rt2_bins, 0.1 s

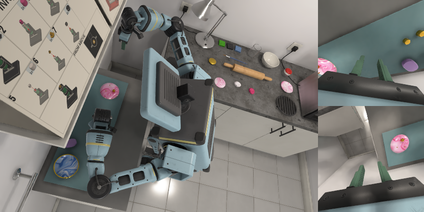R 499 -337 255, 0 0 -100, 0 100 0, 38. L 478 123 86, 14 -12 -98, 52 85 -2, 38. Camera 313 527 1250, -10 -48 -87, -94 -25 24

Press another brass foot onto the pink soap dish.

0 128 128 128 128 128 128 166 128 147 127 127 125 118 168
